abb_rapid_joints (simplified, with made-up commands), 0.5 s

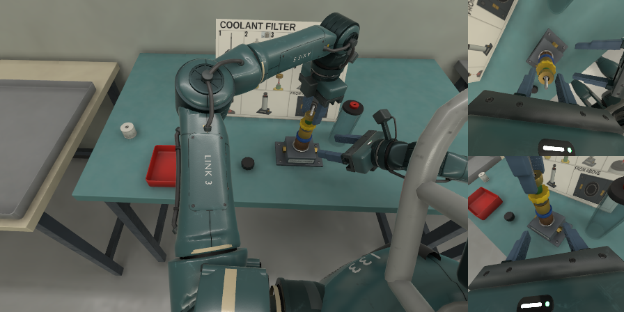R joints 71 44 -78 126 -137 52 44, 470 -18 966, 58 59 -56, 72 -70 1, 66. L joints 111 12 -103 69 -68 90 -9, 527 40 1024, 0 0 -100, -90 -44 0, 40. Torso joints 348. Base. Camera 34 207 1483, 60 4 -80, 6 -100 0
T_ROB_R: MoveAbsJ [71.3,44.1,-77.8,125.7,-137.4,52.1,44.0], v10, fine, tool0;
T_ROB_R: g_MoveTo 65.8;
T_ROB_L: MoveAbsJ [110.7,11.9,-103.3,69.0,-67.9,89.6,-9.0], v10, fine, tool0;
T_ROB_L: g_MoveTo 40.1;
Set_torso [348.1];
Set_base [0.0,0.0,0.0];

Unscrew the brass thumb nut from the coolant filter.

T_ROB_R: MoveAbsJ [71.4,44.1,-77.8,125.7,-137.2,52.1,44.0], v10, fine, tool0;
T_ROB_L: MoveAbsJ [108.0,12.6,-98.3,69.3,-72.1,92.2,-71.7], v40, fine, tool0;
Set_torso [347.1];
